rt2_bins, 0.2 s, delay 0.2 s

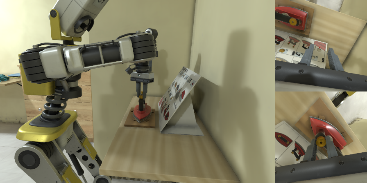R 347 113 135, 0 0 -100, -83 55 0, 25. L 396 334 245, 0 0 -100, 3 100 0, 38. Base. Camera 340 -710 363, -2 97 -24, 100 2 2

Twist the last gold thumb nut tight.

0 128 128 128 128 128 46 212 128 128 128 128 128 128 167 128 128 128
